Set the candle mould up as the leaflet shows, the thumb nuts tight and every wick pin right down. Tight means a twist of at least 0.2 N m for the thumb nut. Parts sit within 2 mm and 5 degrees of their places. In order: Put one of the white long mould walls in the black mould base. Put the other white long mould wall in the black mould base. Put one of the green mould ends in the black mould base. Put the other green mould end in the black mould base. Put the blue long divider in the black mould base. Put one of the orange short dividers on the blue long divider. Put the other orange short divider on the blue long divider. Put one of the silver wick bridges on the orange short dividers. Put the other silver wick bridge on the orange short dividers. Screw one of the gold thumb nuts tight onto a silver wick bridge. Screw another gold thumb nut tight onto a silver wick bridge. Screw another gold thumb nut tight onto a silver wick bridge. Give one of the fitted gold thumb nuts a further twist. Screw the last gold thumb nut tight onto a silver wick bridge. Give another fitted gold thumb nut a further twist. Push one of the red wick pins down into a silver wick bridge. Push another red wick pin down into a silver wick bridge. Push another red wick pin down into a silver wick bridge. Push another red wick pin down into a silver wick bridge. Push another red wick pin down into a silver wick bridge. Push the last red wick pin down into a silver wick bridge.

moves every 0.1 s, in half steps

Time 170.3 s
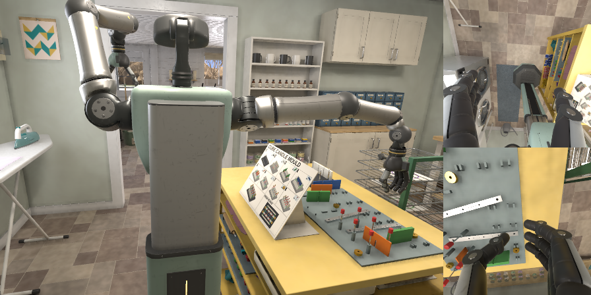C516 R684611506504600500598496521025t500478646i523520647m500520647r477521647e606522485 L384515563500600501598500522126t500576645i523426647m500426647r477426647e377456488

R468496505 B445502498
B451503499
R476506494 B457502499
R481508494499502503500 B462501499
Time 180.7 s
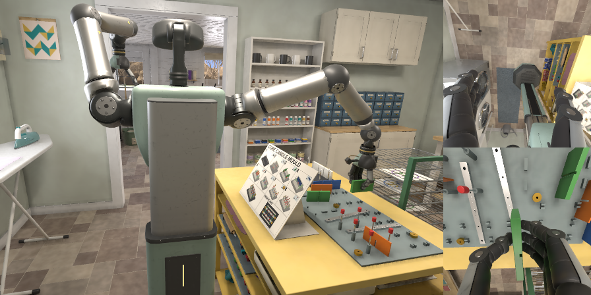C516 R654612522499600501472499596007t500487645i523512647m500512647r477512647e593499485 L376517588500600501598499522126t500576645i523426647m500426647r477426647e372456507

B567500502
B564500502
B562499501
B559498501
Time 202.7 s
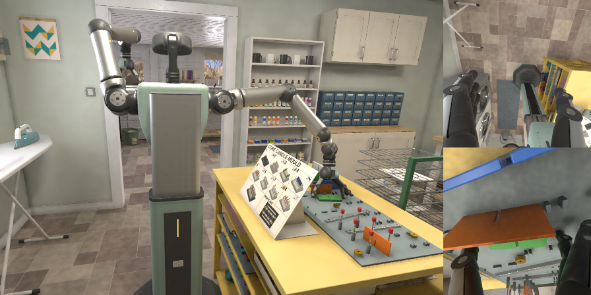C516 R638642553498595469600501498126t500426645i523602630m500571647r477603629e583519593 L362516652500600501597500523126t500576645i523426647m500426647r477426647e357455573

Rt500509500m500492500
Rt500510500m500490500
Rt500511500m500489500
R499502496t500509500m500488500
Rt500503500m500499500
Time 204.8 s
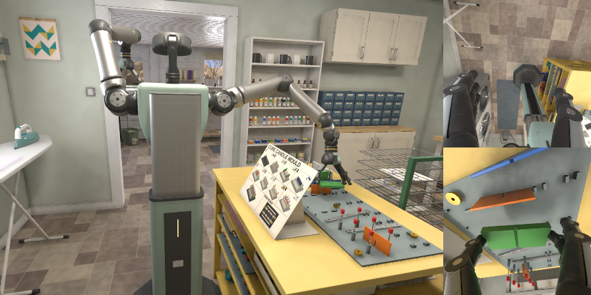C516 R638623553499595469600500498105t500437645i523579645m500559647r477582644e579507598 L362517652500600501597500523126t500576645i523426647m500426647r477426647e357456573

R499478496
hold
Rr500498501
hold
hold
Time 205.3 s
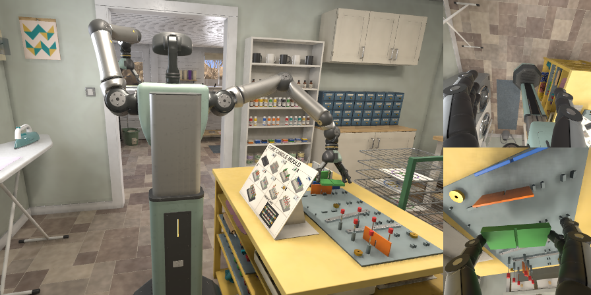C516 R638621553498595469600501498105t500436645i523579645m500559647r477580645e578505598 L362516652500600501597500523126t500576645i523426647m500426647r477426647e357456573

hold
B505504500
B514512501
B524520501
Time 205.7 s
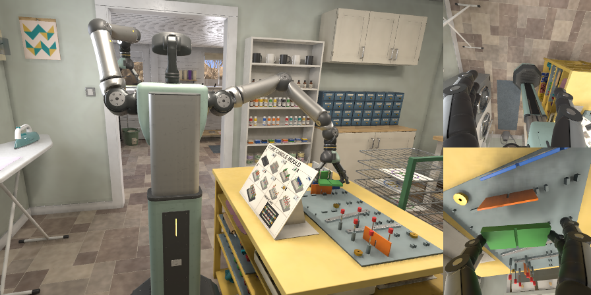C516 R635622556498595469600502498105t500436645i523579645m500559647r477579645e575505600 L359516654500600501597500523126t500576645i523426647m500426647r477426647e355456575

B532527501
B538534502
B545539502
B548540501
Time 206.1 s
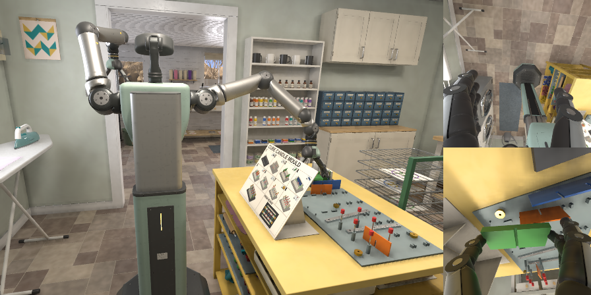C516 R615621570499595469600501499105t500436645i523579645m500559647r477579645e558506613 L337517667501600501597499523126t500576645i523426647m500426647r477426647e339456590

B550541501
B548540501
B546538502
B540534502
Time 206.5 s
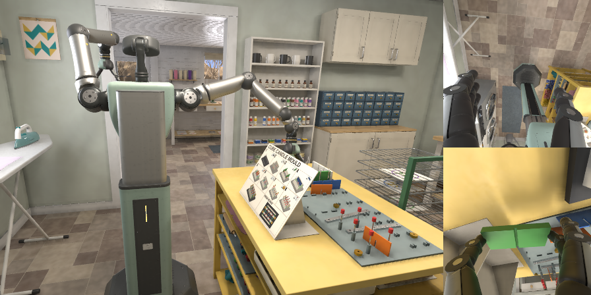C516 R594621588499595469600501499105t500436645i523579645m500559647r477579645e536506630 L317517684500600501597500524126t500576645i523426647m500426647r477426647e318456606

B533529502
B524521501
B516513500
hold
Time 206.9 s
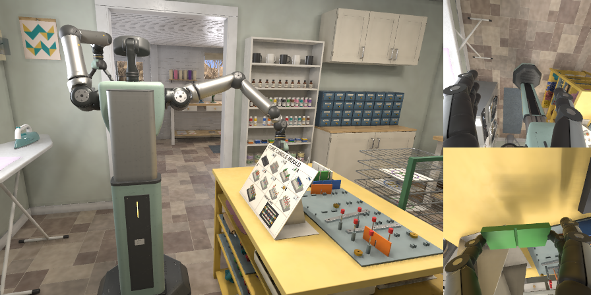C516 R583621595499595468600500499105t500436645i523579645m500559647r477579645e524507639 L305517691501600501597499524126t500576645i523426647m500426647r477426647e306456614

hold
hold
hold
hold
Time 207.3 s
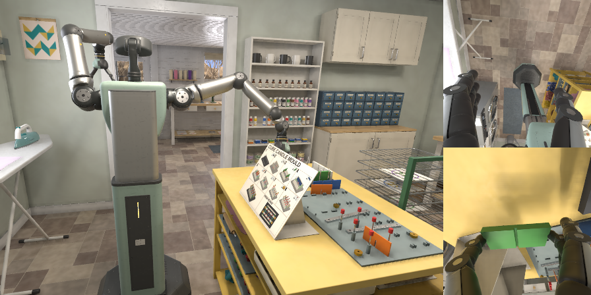C516 R585622594499595469600501499105t500436645i523579645m500559647r477579645e524507639 L308516689500600501597500524126t500576645i523426647m500426647r477426647e306456614

hold
hold
hold
hold
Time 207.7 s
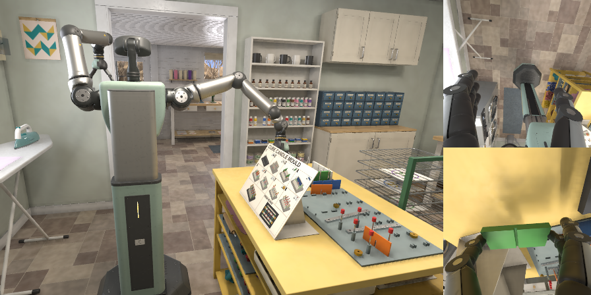C516 R584621595499595469600501499105t500436645i523579645m500559647r477579645e524506639 L307517690500600501597500524126t500576645i523426647m500426647r477426647e306456614

hold
R500498506502510493500
R501496515506518487500
R503494520508526482500
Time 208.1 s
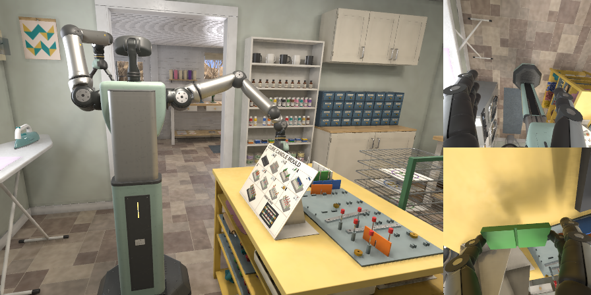C516 R585621597502596471599495490105t500436645i523579645m500559647r477579645e523505639 L307517690500600501597500524126t500576645i523426647m500426647r477426647e306456614

R506496521510532479500
R507498525510534479500
R507498525511534479500
R507498525513534478500
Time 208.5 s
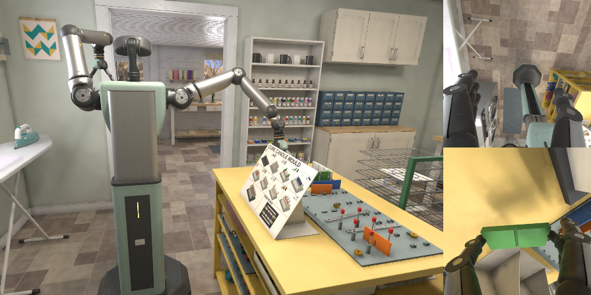C516 R587621603511597477592481464105t500436645i523579645m500559647r477579645e522501637 L307517690500600501597500524126t500576645i523426647m500426647r477426647e306456614

R507498525513534478500
R507496525514534480500
R507498525515534482500
R505500526517534481500
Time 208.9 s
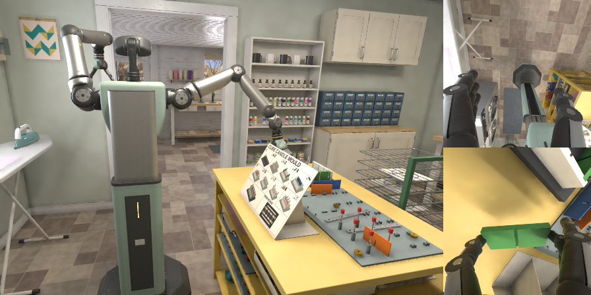C516 R589621609520597483576474440105t500436645i523579645m500559647r477579645e521497635 L307517690500600501597500524126t500576645i523426647m500426647r477426647e306456614

R507498525516532479500
R507498525517528477500
R505500526520526473500
R504502528523524468500
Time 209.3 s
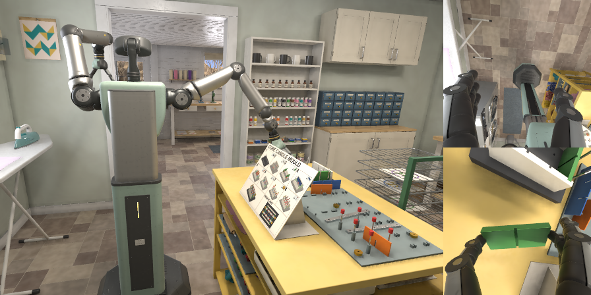C516 R591622615534593490556471422105t500436645i523579645m500559647r477579645e520494633 L307517690500600501597500524126t500576645i523426647m500426647r477426647e306456614

R507504530523522464500
R507506530524518461500
R507508531525514459500
R505508532527510456500
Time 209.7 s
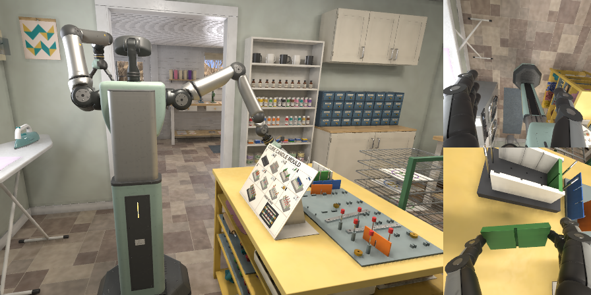C516 R593623623559580500537473411105t500436645i523579645m500559647r477579645e521494631 L307517690500600501597500524126t500576645i523426647m500426647r477426647e306456614

R504508528526508454500
R506510528526508454500
R507514530527506456500
R506518528526506461500
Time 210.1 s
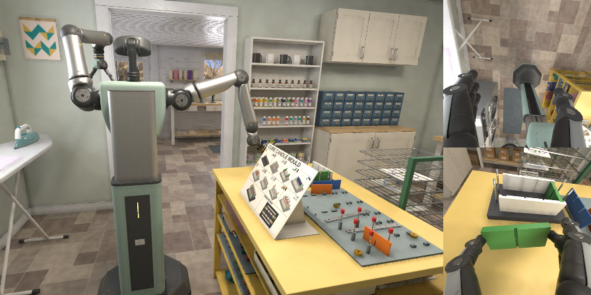C516 R595626630582557510524481405105t500436645i523579645m500559647r477579645e525504630 L307517690500600501597500524126t500576645i523426647m500426647r477426647e306456614

R506522523526506467500
R506526521526504473500
R505528519524504478500
R504526516519504482500
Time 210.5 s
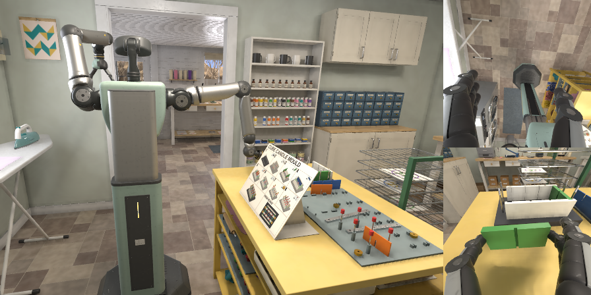C516 R597632635591538515518495402105t500436645i523579645m500559647r477579645e529519630 L307517690500600501597500524126t500576645i523426647m500426647r477426647e306456614

R500520511515502488500
R499510504508502493500
hold
R499498498
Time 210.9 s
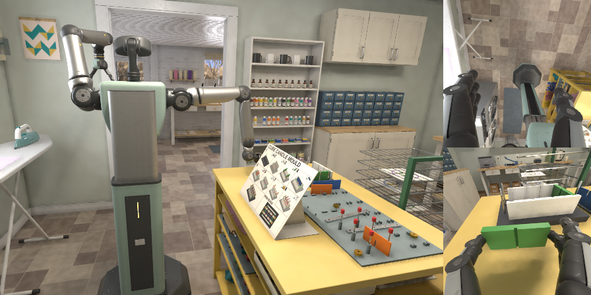C516 R598634636593534515517499401105t500436645i523579645m500559647r477579645e530525630 L307517690500600501597500524126t500576645i523426647m500426647r477426647e306456614

hold
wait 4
R497496499
R497494499
hold
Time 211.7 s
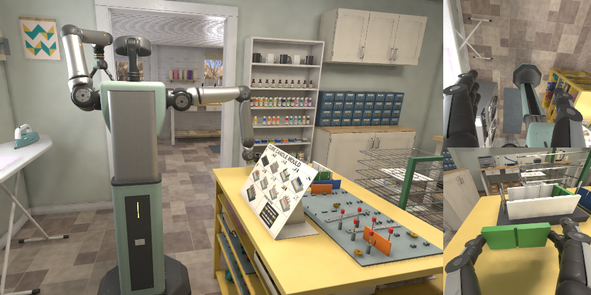C516 R597634636593534515517499401105t500436645i523579645m500559647r477579645e530525630 L307517690500600501597500524126t500576645i523426647m500426647r477426647e306456614

hold
hold
R499510498502500499500
R499522498501500497500
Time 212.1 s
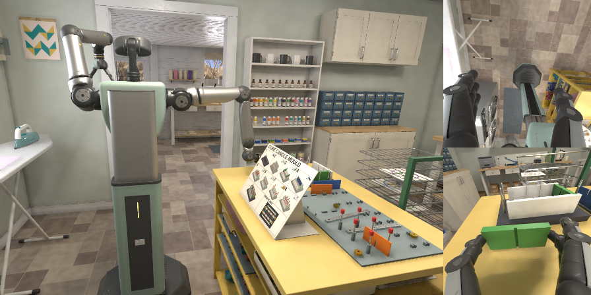C516 R597635636593533516517500401105t500436645i523579645m500559647r477579645e530526631 L307517690500600501597500524126t500576645i523426647m500426647r477426647e306456614

R497524499501500496500
R497516499
R497510497
R499508496
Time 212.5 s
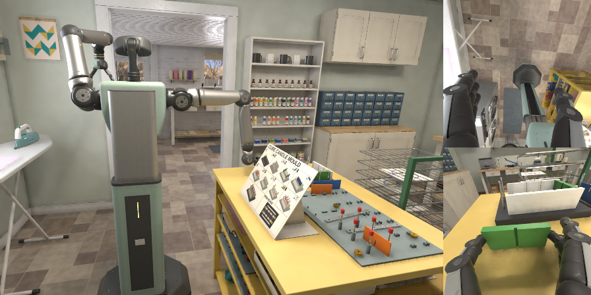C516 R597639636594532515517499401105t500436645i523579645m500559647r477579645e530531631 L307517690500600501597500524126t500576645i523426647m500426647r477426647e306456614

R499504498
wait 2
Rt500509501m500486501
Rt500499500m500500501
Rm500501500
hold
Rt500499500m500499500
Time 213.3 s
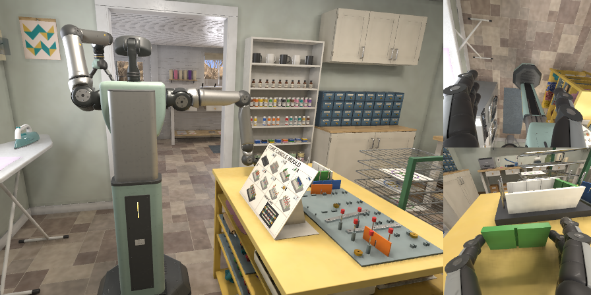C516 R597640636594532515517499401109t500435645i523579645m500562647r477579645e530532631 L307517690500600501597500524126t500576645i523426647m500426647r477426647e306456614

Rm500501500
Rt500495500i500502499m500505500r500502499
Rt500491501i500512493m500512500r500512493
Rt500492500i500517490m500511500r500517490
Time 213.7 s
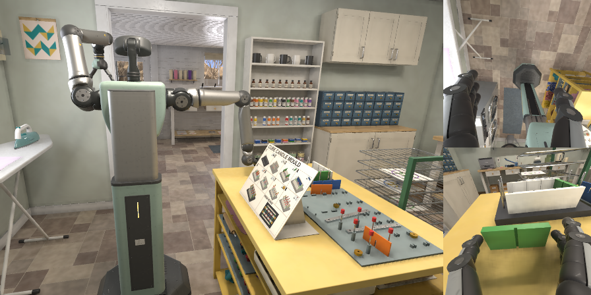C516 R597640636594532515517499401125t500427645i523585642m500570647r477585642e530532631 L307517690500600501597500524126t500576645i523426647m500426647r477426647e306456614

Rt500495500i500517489r500517489
Ri500511492r500512492
Rt500499500i500506495r500506495
Ri500504496r500504496
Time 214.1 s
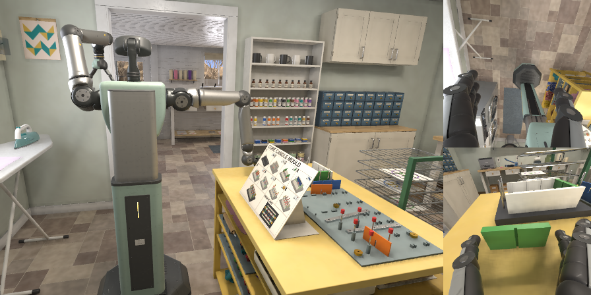C516 R597640636594532515517499401126t500424645i523598633m500574647r477599632e530532631 L307517690500600501597500524126t500576645i523426647m500426647r477426647e306456614

Rr500504496
Ri500504496
Ri500502498
R492492496501500502500i500505495
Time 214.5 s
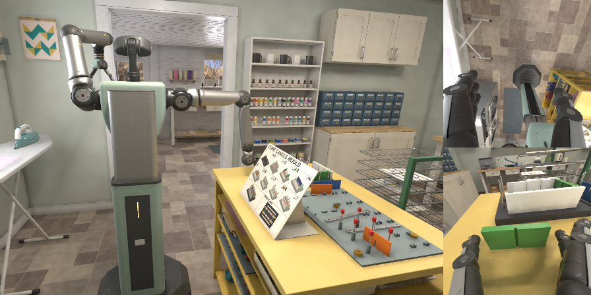C516 R597640636594532515517499401126t500424645i523597634m500574647r477602629e530532631 L307517690500600501597500524126t500576645i523426647m500426647r477426647e306456614

R483480495500500506500
R483470495498500511500
R487466494496500518500
R494466494495500527500e492422484
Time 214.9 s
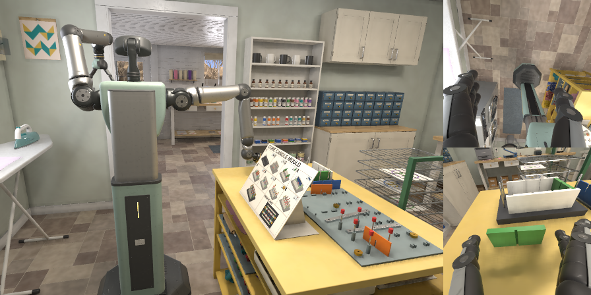C516 R594634636589542515517499401126t500425645i523598633m500574647r477602629e530522630 L307517690500600501597500524126t500576645i523426647m500426647r477426647e306456614

R499464498496500536500
R502464499494500541500
R504462499491500546500
R504464499493500550500
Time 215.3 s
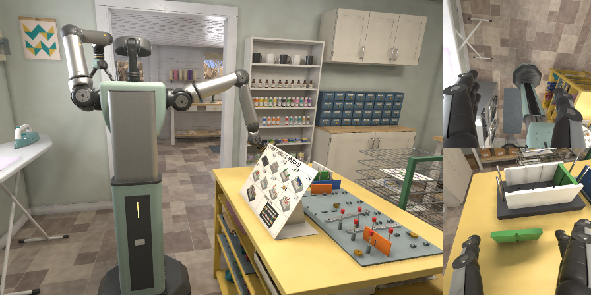C516 R594627636572568512516499401126t500425645i523598633m500574647r477602629e526504627 L307517690500600501597500524126t500576645i523426647m500426647r477426647e306456614

R506464500493500550500
R504468501493500550500
R504470499491500550500
R506474498491498552500
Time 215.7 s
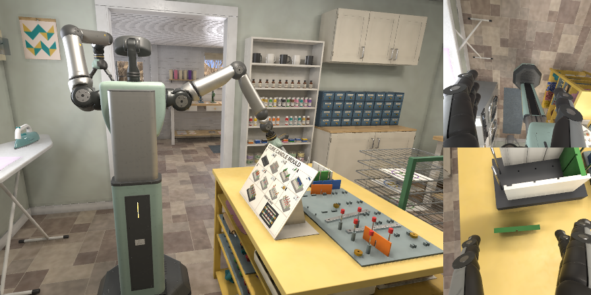C516 R595621636543590507517500401126t500425645i523598633m500574647r477602629e522493626 L307517690500600501597500524126t500576645i523426647m500426647r477426647e306456614

R506478498493500551500
R506480498492500548500
R504480499491500546500
R501484497494500536500
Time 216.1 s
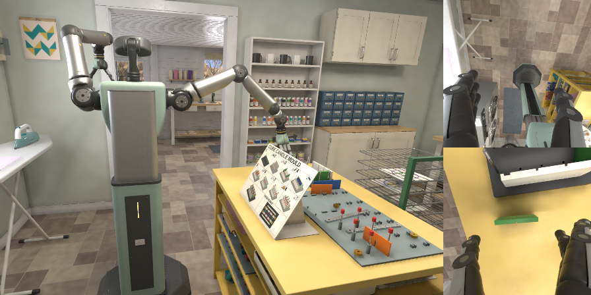C516 R596617636510600502517500401126t500425645i523598633m500574647r477602629e524497626 L307517690500600501597500524126t500576645i523426647m500426647r477426647e306456614

R499488498497500527500
R499494498497500516500
hold
R497498497
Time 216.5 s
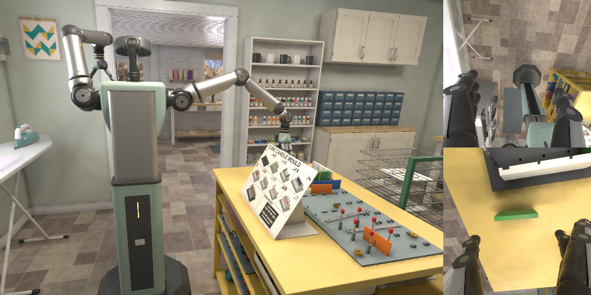C516 R596616636500600500516500401126t500425645i523598633m500574647r477602629e526502626 L307517690500600501597500524126t500576645i523426647m500426647r477426647e306456614

hold
hold
hold
Ri500504497
Ri500501500r500496504
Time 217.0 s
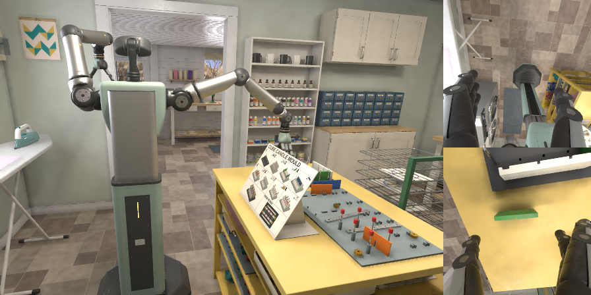C516 R596616636500600500516500401126t500425645i523599632m500574647r477602629e526502626 L307517690500600501597500524126t500576645i523426647m500426647r477426647e306456614

Ri500491506r500487510
Ri500484511r500478515
Ri500478512r500477514
Rr500482509
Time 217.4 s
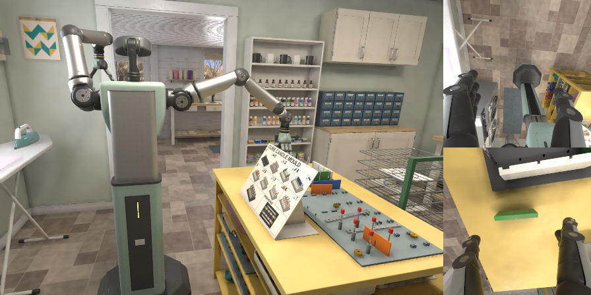C516 R596616636500600500516500401126t500425645i523580645m500574647r477581644e526502626 L307517690500600501597500524126t500576645i523426647m500426647r477426647e306456614

hold
Ri500497500
hold
R499498498500502500500t500502500i500497501m500498500r500497501
R499500498500518500500t500505500i500495500m500495500r500494500
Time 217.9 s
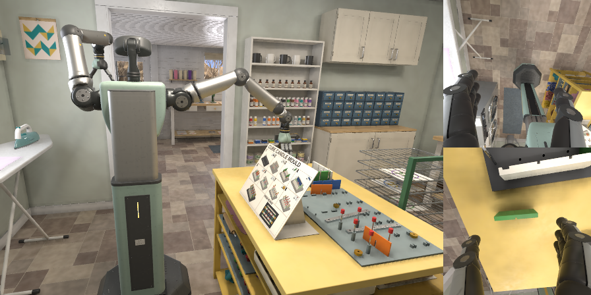C516 R596616636500600500516500401126t500425645i523574646m500574647r477574646e526502626 L307517690500600501597500524126t500576645i523426647m500426647r477426647e306456614

R500504500500536500500t500508500i500492500m500492500r500491500
R503506503502558499500t500510500i500490500m500490500r500490500
R505508502502578499500t500510500i500489500m500489500r500490500
R505510502500588500500t500508500i500489500m500489500r500489500
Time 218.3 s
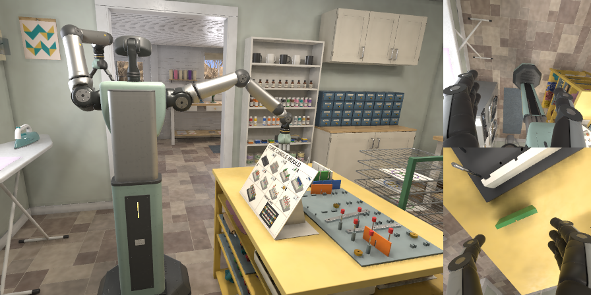C516 R597618637500600500474500403110t500435646i523563647m500562647r477562647e527504623 L307517690500600501597500524126t500576645i523426647m500426647r477426647e306456614

R506512504500590500500t500507500i500489500m500489500r500489500
R506512504500592500500t500506499i500489500m500489500r500489500
R506510504500590500500t500506499i500488500m500489500r500489500
R505508502499584498500t500507499i500488500m500489500r500488500
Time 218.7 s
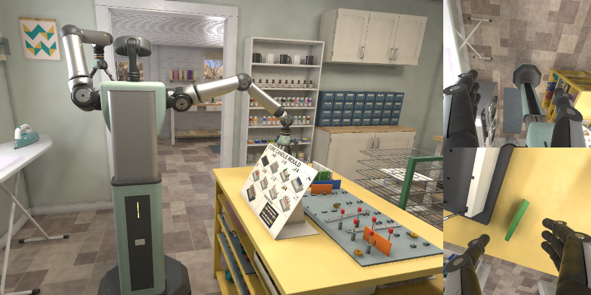C516 R599621638500600500419500441089t500442645i523549647m500549647r477549647e529509620 L307517690500600501597500524126t500576645i523426647m500426647r477426647e306456614

R503508503499574498500t500508500i500488500m500489500r500488500
R503506501500554500500t500509500i500489500m500489500r500488500
R502502499500534500500t500510500i500488500m500488500r500488500
R499500498500516500500t500510500i500488500m500488500r500488500
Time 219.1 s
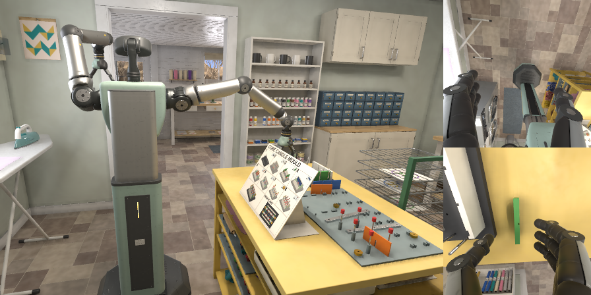C516 R599622639500600500402500480068t500451645i523536647m500537647r477536647e530513619 L307517690500600501597500524126t500576645i523426647m500426647r477426647e306456614

Rt500510500i500488500m500488500r500488500
Rt500510500i500489500m500488500r500489500
Rt500511500i500495500m500494500r500495500
Rt500512500i500495500m500495500r500496500
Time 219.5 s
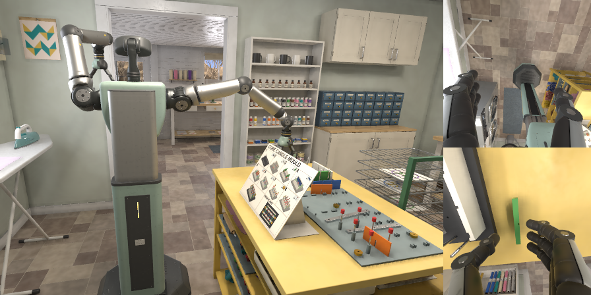C516 R599622639500600500402500482044t500462645i523524647m500524647r477523647e530513619 L307517690500600501597500524126t500576645i523426647m500426647r477426647e306456614

Rt500512500
Rt500512500r500498500
Rt500503499i500498499m500497499r500497499
Rt500502500i500499500m500499500r500499500
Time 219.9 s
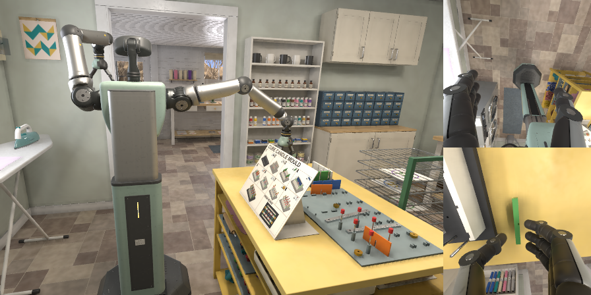C516 R599622639500600500402500482030t500473645i523521647m500521647r477521647e530513619 L307517690500600501597500524126t500576645i523426647m500426647r477426647e306456614

Rt500503500i500501500
Rt500503500i500499500m500499500r500499500
Rt500507498i500497499m500497499r500497499
Rt500503500i500501500m500501500r500501500
Ri500501500m500501500r500501500
